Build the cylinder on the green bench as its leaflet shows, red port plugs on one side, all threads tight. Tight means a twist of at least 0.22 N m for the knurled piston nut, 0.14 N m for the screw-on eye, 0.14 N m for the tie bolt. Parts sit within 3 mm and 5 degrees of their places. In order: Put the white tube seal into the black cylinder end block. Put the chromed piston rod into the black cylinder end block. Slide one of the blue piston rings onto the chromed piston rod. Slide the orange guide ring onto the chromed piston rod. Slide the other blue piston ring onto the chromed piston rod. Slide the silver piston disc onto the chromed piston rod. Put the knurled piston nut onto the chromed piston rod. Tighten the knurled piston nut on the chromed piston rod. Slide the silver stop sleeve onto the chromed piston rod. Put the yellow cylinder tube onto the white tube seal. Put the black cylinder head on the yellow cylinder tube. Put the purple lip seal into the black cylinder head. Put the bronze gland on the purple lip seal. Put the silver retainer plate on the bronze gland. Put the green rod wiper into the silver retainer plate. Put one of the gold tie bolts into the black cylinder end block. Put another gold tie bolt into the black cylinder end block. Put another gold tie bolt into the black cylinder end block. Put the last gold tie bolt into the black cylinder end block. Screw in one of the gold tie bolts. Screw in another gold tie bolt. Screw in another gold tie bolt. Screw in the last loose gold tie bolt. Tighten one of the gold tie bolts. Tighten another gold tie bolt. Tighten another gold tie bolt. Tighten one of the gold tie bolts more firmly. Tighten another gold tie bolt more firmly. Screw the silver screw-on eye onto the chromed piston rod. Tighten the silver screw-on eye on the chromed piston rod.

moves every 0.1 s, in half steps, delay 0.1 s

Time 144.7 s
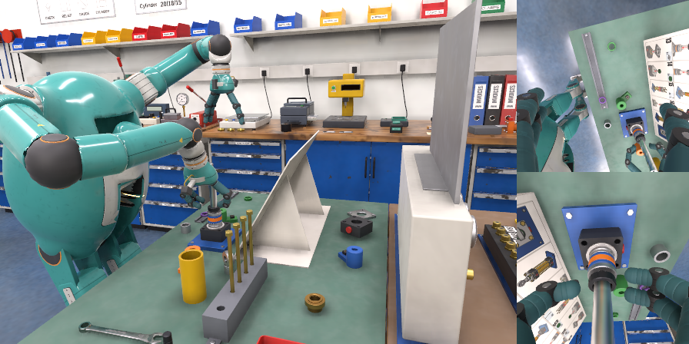C515 R461588481513592536406500533044t500469629i512530631m488530631e408535401 L467539556500600500582500443126t500575646i512426647m488426647e441480627

R488458460
R492474474
hold
hold
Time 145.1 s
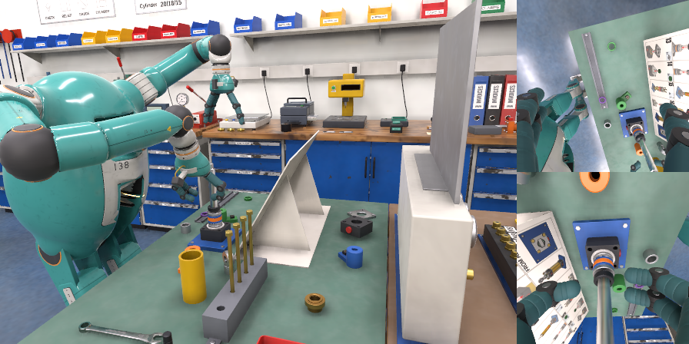C515 R459580474513592536406500533044t500469629i512530631m488530631e403530395 L467539556500600500582500443126t500575646i512426647m488426647e441480627

hold
Rm500501500
Rt500496506i500506505m500506505
Rt500482515i500519514m500519514
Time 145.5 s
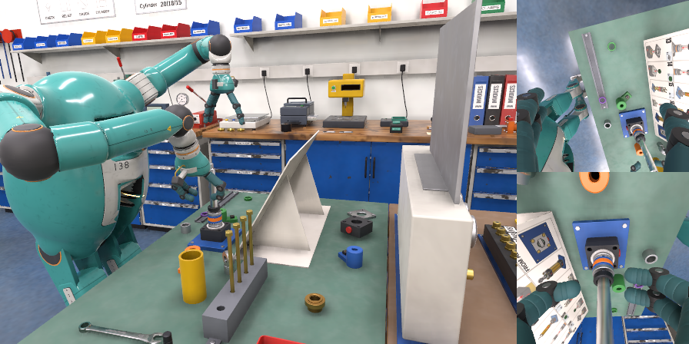C515 R459581474513592536406500533045t500468629i512530631m488530631e403530395 L467539556500600500582500443126t500575646i512426647m488426647e441480627

Rt500467517i500534516m500534516
Rt500467511i500537510m500537510
Rt500476503m500525503
Rt500486498i500512499m500512499
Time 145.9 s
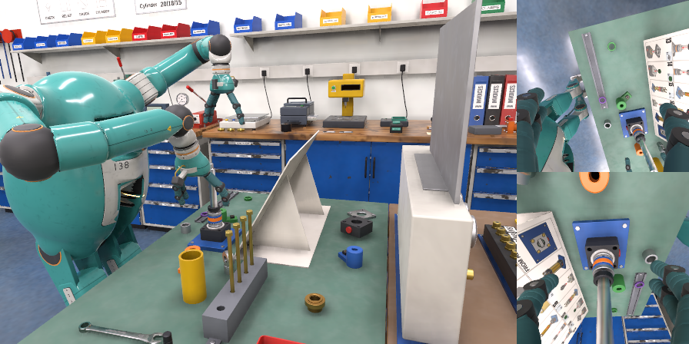C515 R459581474513592536406500533116t500435647i512567647m488567647e403530395 L467539556500600500582500443126t500575646i512426647m488426647e441480627

hold
Ri500501500m500501500
R501500498502500501500t500504500i500495500m500496500 L499500496t500496500i500505500m500504500
R504500493516500501500t500513500i500487500m500488500 L498504474t500488500i500512500m500512500
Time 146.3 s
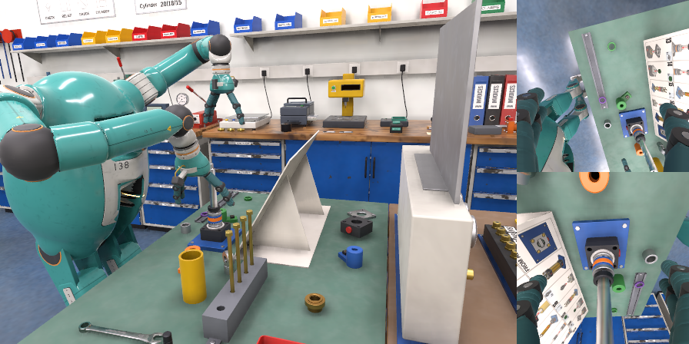C515 R459581474513592536406500533126t500426645i512574646m488574646e403530395 L467539556500600500582500443126t500575646i512426647m488426647e441480627

R506502489533502503500m500488500 L497510448
R507504485543502504500t500510500i500489500m500489500 L496512425t500490499i500509499m500509499e542474438
R510502484545502505500t500506500i500488500m500489500 L499512411t500493499i500509499m500509499e545470422
R509502486537502502500t500505500i500488500m500489500 L498514406t500494499i500510499m500510499e546474414
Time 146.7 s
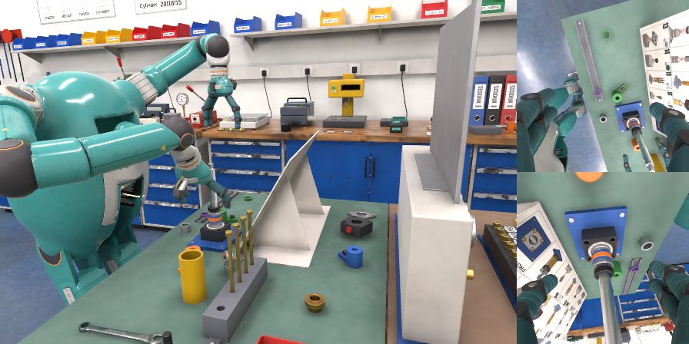C515 R460581472511581558406489533103t500439646i512559647m488560647e396536392 L466541543500600500582500443105t500562646i512439647m488440647e447477618

R507502492527502501500t500505500i500488500m500489500 L494514407t500494500i500511500m500511500
R501504496515500501500t500506500i500488500m500489500 L495516410t500494500i500512500m500512500
R503498499504500499500t500507500i500488500m500488500 L497510408t500493500i500512500m500512500
Rt500508500i500488500m500488500 L496512408t500492500i500512500m500512500
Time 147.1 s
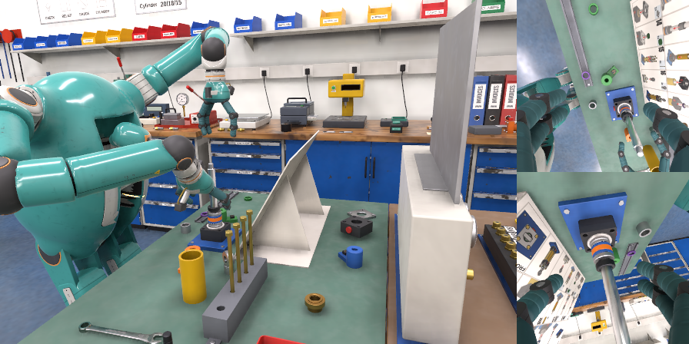C515 R461581470511570571406483531083t500446646i512544647m488547647e391543391 L465544523500600500582500443085t500555645i512452647m488453647e457473598

Rt500509500i500488500m500488500 L494514405t500491500i500512500m500512500
Rt500509500i500495500m500489500 L495516403t500491500i500512500m500512500
Rt500509500i500495500m500495500 L495516403t500491500i500512500m500512500e508502401
Rt500509500i500497500m500495500 L497512410t500491500i500505500m500505500
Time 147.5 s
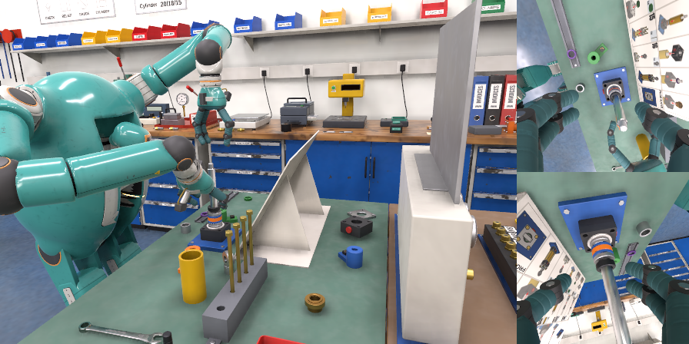C515 R461581470511570571407483531060t500456646i512533647m488533647e391543391 L464548501500600500582501443061t500545645i512466647m488467647e463473577

Rt500511500 L499508422499498497500t500488500i500505500m500505500
Rt500503499i500496499m500495499 L500520445t500488500i500504500m500503500
Rt500513497i500488497m500488497 L500524468t500499500i500501500m500501500
R500498500t500503500i500498500m500499500 L500516487t500493498i500509498m500508498
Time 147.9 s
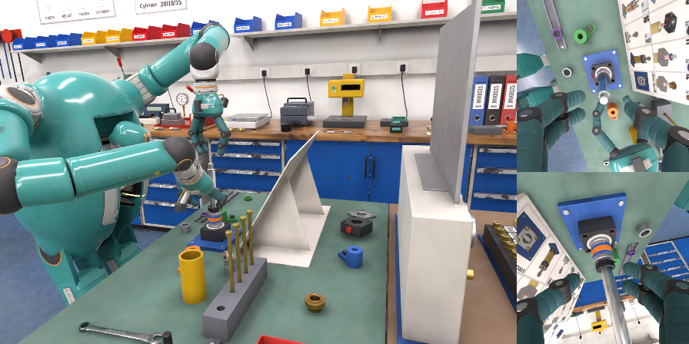C515 R461581470511570571407483531047t500465646i512530646m488529646e391543391 L464551486500600500582500443042t500532645i512473647m488473647e463474560

Rt500512498i500493499m500494499 Lt500497500i500501500m500501500
Rt500498501i500506501m500506501 Lt500492499i500505499m500505499
Ri500505501 L500500500t500483496i500511497m500512497
Lt500499500i500500501m500501500
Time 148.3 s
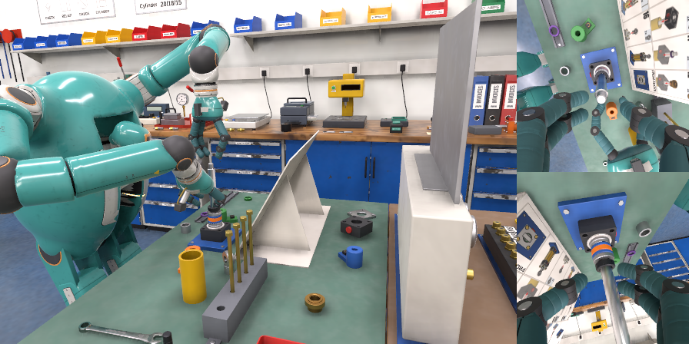C515 R461581470511570571407483531036t500473645i512526646m488526646e391543391 L464552485501600500582499443033t500527645i512477646m488477646e463476558

R501502503 L500502500t500503501i500495501m500495501
R501510515 L500512500t500508503
R503518528 L500524500
R505520534 L500530500
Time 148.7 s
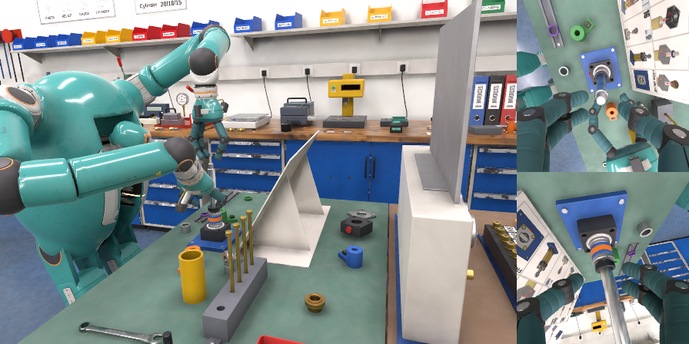C515 R461582472511570571407483531043t500469645i512530647m488529646e391543392 L464554485501600500582499443033t500526645i512476646m488476646e463476558

R505520534 L500530500
R505524534 L500530500
R504524531 L500528500
R506520527 L499526502
